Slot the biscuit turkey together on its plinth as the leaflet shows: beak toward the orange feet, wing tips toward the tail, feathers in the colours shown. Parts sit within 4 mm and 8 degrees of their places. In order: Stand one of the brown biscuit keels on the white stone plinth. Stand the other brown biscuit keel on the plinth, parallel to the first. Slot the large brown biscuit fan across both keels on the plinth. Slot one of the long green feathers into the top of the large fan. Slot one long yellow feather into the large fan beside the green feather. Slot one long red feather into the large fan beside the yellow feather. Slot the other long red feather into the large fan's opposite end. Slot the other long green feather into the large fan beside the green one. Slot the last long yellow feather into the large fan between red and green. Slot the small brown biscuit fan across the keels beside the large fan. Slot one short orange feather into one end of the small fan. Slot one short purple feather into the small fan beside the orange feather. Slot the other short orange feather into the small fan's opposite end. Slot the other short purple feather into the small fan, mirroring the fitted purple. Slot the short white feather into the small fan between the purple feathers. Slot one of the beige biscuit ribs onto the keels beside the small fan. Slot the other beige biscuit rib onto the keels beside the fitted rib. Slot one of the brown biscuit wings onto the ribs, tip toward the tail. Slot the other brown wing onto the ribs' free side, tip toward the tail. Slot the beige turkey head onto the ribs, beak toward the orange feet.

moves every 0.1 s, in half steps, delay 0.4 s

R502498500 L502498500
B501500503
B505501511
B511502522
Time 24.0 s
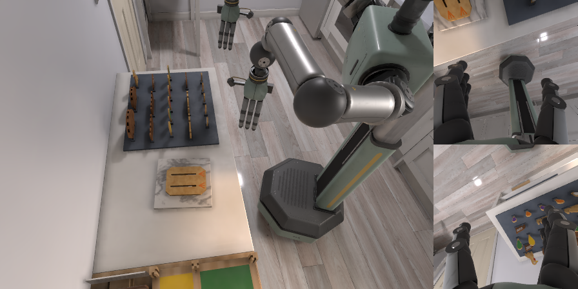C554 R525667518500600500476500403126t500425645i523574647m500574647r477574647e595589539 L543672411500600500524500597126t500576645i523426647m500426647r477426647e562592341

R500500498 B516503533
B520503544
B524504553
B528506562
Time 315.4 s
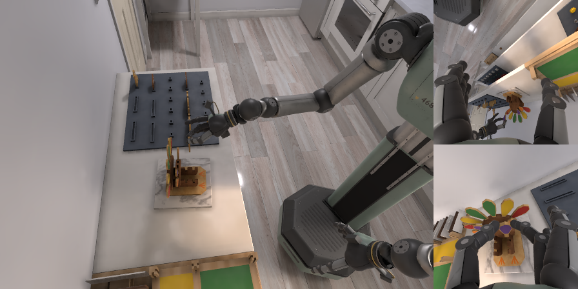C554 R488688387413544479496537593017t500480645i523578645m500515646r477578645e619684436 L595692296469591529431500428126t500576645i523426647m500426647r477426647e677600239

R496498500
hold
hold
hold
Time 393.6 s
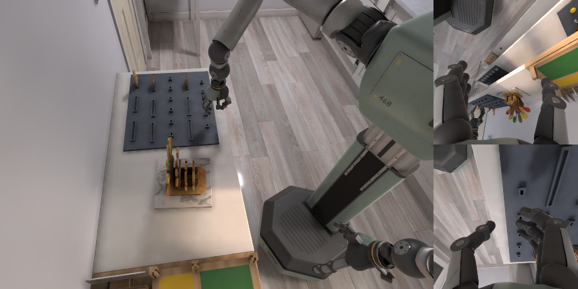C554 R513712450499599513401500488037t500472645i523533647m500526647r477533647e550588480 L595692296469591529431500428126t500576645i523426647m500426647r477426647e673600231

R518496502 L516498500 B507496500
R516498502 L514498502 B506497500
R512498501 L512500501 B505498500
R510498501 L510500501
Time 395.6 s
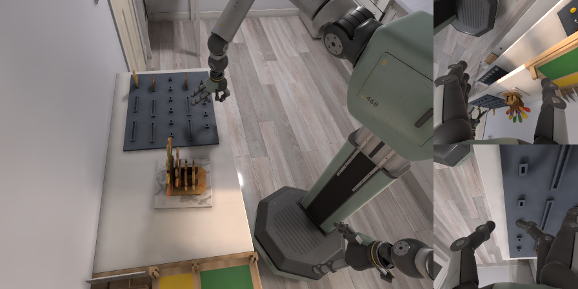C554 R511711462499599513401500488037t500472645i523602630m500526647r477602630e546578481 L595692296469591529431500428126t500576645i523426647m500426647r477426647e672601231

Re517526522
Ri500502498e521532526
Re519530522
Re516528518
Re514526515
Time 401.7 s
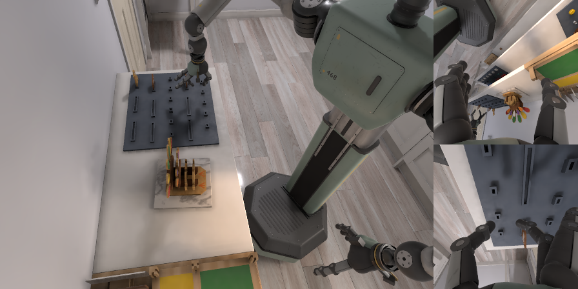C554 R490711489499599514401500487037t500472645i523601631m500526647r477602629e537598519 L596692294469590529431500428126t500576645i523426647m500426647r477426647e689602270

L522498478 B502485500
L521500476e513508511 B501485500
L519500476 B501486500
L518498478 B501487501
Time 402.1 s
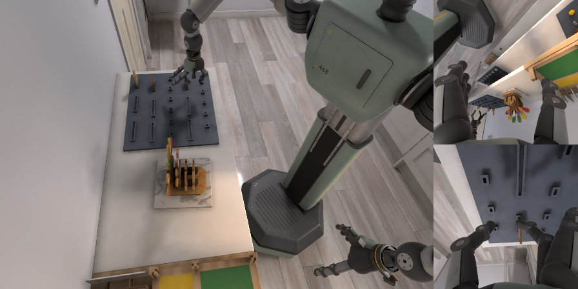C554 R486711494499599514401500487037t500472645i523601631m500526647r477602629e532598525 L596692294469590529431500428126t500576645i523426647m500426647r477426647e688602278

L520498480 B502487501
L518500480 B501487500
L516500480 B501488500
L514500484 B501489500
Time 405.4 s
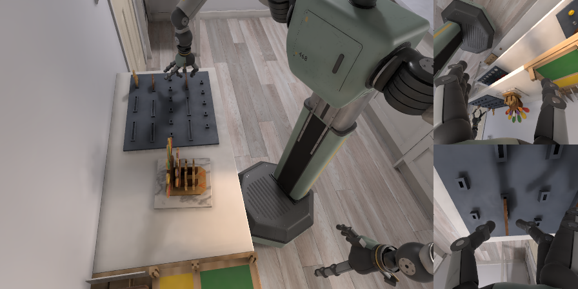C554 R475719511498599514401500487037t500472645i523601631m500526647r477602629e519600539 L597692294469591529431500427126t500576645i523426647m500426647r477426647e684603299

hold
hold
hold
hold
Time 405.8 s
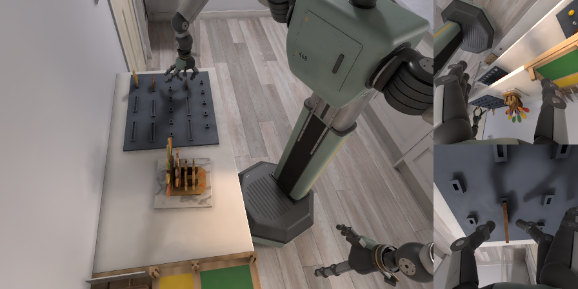C554 R475723511498599514401500487037t500472645i523601631m500526647r477602629e517602538 L596692294469591529431500427126t500576645i523426647m500426647r477426647e684603299

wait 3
Rt500507500m500495500r500501499
Rt500509500m500497501
Rt500509499m500497501
Rt500509499m500497501
Rt500509498m500496500
Rt500509499m500495500
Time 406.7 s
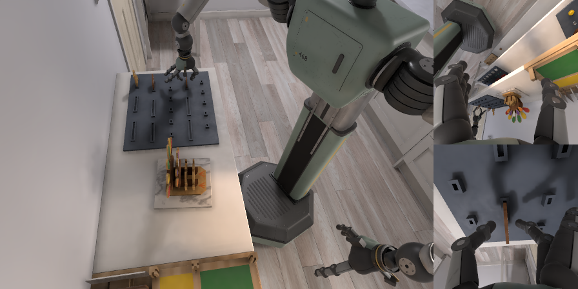C554 R475723511498599514401500487032t500475645i523601631m500524647r477603629e517602538 L597692294469591529431500427126t500576645i523426647m500426647r477426647e684603299

Rt500509498m500495499
Rt500509498m500495499
Rt500509497m500495499
Rt500508498m500495500
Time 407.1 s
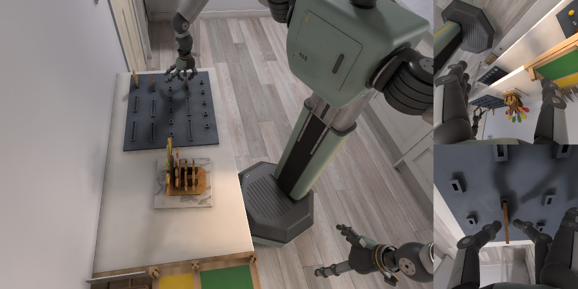C554 R475723511498599514401500487018t500485644i523601631m500520648r477603628e517602538 L597692294469591529431500427126t500576645i523426647m500426647r477426647e684603299

Rt500507498m500495500
Rt500508498
Rt500504499m500493498
Rt500501500m500492497
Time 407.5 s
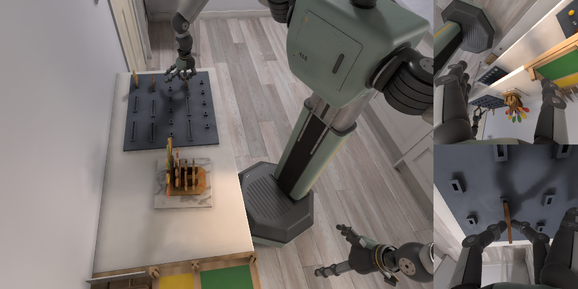C554 R475723511498599514401500487003t500494642i523601631m500515647r477603628e517602538 L597692294469591529431500427126t500576645i523426647m500426647r477426647e684603299

Rt500497501
Rt500495501
Rt500494501
Rt500495500
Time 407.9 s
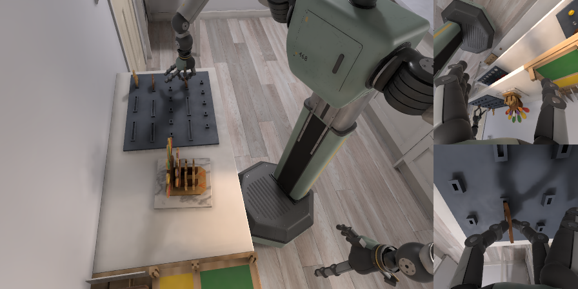C554 R475723511498599514401500487001t500497642i523601631m500516648r477603628e517602538 L597692294469591529431500427126t500576645i523426647m500426647r477426647e684603299

Rt500498499m500494498
hold
hold
hold
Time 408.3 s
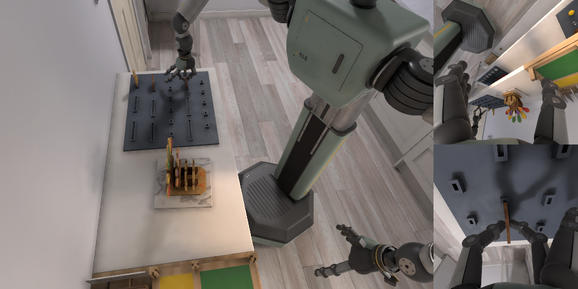C554 R475723511498599514401500487003t500491644i523601631m500512647r477603628e517602538 L597692294469591529431500427126t500576645i523426647m500426647r477426647e684603299

hold
hold
hold
hold
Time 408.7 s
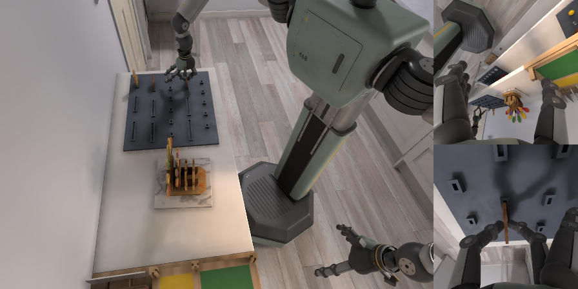C554 R475723511498599514401500487003t500489643i523601631m500510646r477603628e517602538 L597692294469591529431500427126t500576645i523426647m500426647r477426647e684603299

hold
Rt500504502m500492497
hold
Rm500493497
Rt500504501
Rt500505500
Rt500506499
hold
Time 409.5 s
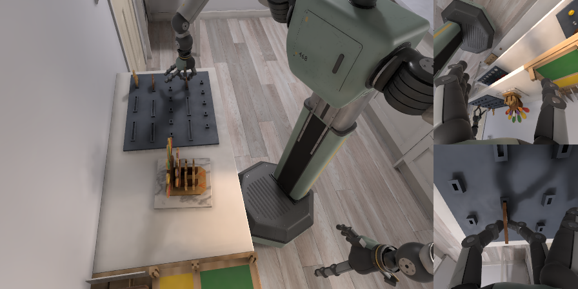C554 R475723511498599514401500487002t500489646i523601630m500509646r477603628e517602538 L597692294469591529431500427126t500576645i523426647m500426647r477426647e684603299

hold
hold
hold
hold
R500500502
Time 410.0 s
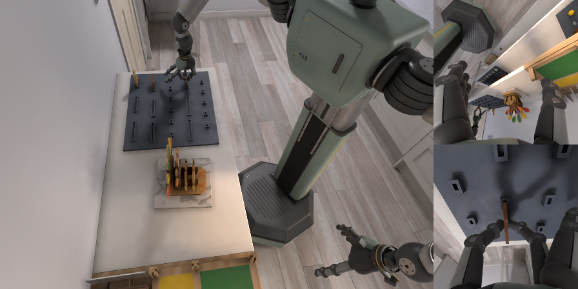C554 R475723511498599514401500487002t500490647i523601630m500510646r477603628e517602538 L597692294469591529431500427126t500576645i523426647m500426647r477426647e684603299

hold
hold
R500496502
R500492502
R500486500
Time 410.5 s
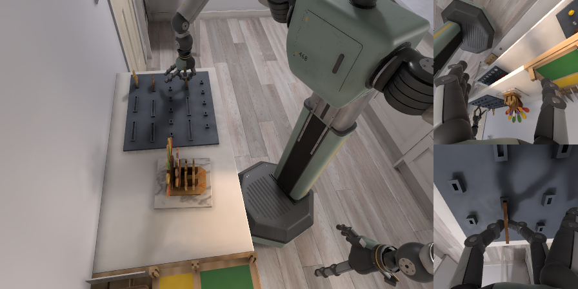C554 R475723511498599514401500487002t500490647i523601630m500510646r477603628e517602538 L597692294469591529431500427126t500576645i523426647m500426647r477426647e684603299

R500480500
R502476498
R503474492
R506474481500494500500
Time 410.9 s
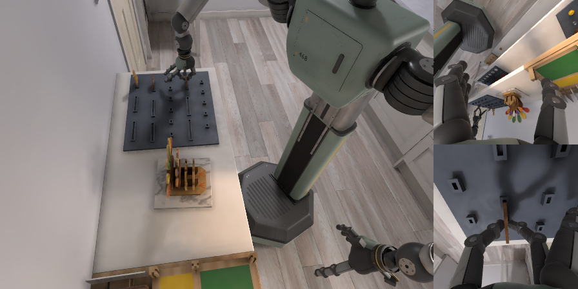C554 R474722512498599514401500487002t500490647i523601630m500510646r477603628e518602538 L597692294469591529431500427126t500576645i523426647m500426647r477426647e684603299

R509472469500488500500
R517462452500482500500
R521454437500476500500
R525456433500474500500
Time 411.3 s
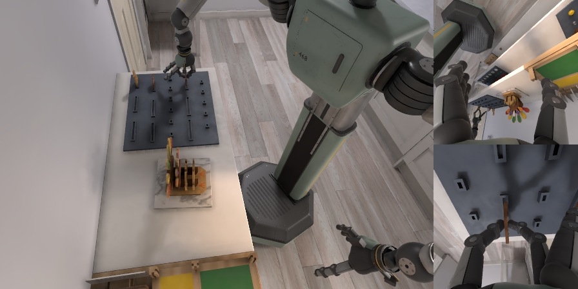C554 R474718511498599514401499487002t500490647i523601630m500510646r477603628e519600539 L597692294469591529431500427126t500576645i523426647m500426647r477426647e684603299

R527464433502472500500
R525476433500470500500
R523486433500468498500
R521490437500466498500
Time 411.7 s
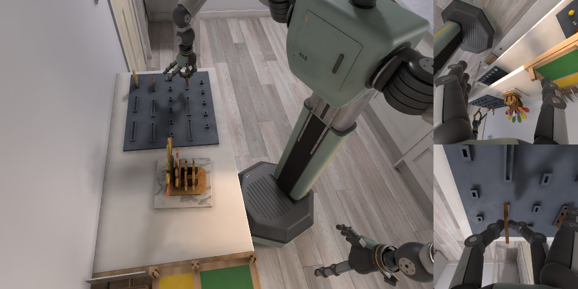C554 R477710500496599513403499474002t500490647i523601630m500510646r477603628e519599539 L597692294469591529431500427126t500576645i523426647m500426647r477426647e684603299

R521490437500466500500
R523490435500468500500
R523490433500466500500
R521490433500466500500
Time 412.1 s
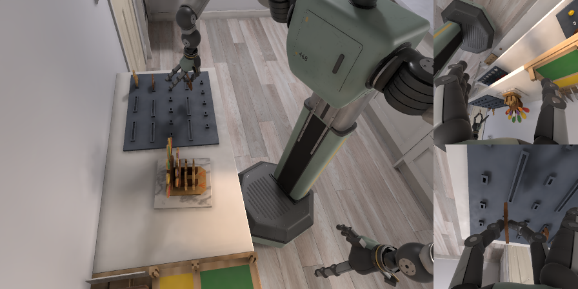C554 R482704486493599512412499453002t500490647i523601630m500510646r477603628e515602536 L597692294469591529431500427126t500576645i523426647m500426647r477426647e684603299

R523488431500466500500e455518453
R523488433500468500500
R523488435500468500500e453502443
R523492437500468500500e453494439
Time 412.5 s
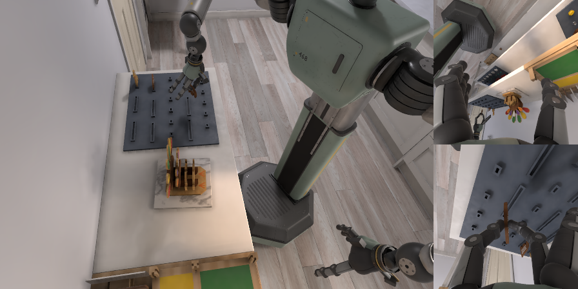C554 R486702471490599510426500432002t500490647i523601630m500510646r477603628e507606530 L597692294469591529431500427126t500576645i523426647m500426647r477426647e684603299

R519494434500466500500e452492433
R518496430500468500500e453494425
R514494424500472500500e452484415
R509496421500476500500e454472407
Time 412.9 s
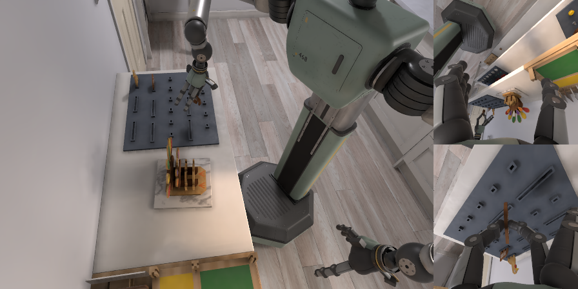C554 R491700456488599508446500416002t500490647i523601630m500510646r477603628e498609519 L597692294469590529431500427126t500576645i523426647m500426647r477426647e684603299

R505496419500480500500e459460400
R505498417500480500500e468452395 Le498498496
R503500415500480500500e476450392
R503498415498480500500 Le498500498
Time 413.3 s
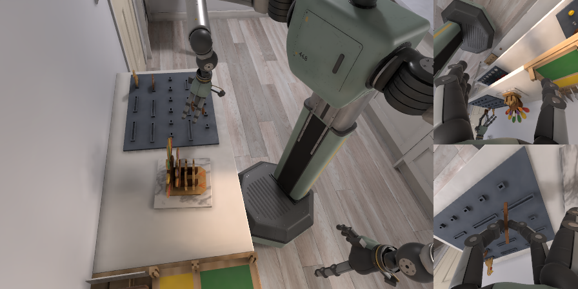C554 R494699440486599505467500406002t500490647i523601630m500510646r477603628e487607503 L597692294469591529431500427126t500576645i523426647m500426647r477426647e684603299

R505496415498480498500
R507498413500480498500
R505502413500480500500e501500413
R501504415498480500500
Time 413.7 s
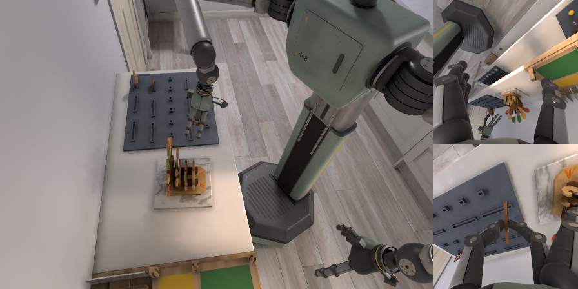C554 R494699421485599503482500402002t500490647i523601630m500510646r477603628e479597480 L597692293469591529431500427126t500576645i523426647m500426647r477426647e684603299

R497504420498480500500
R491510435
R484514449
R482514464
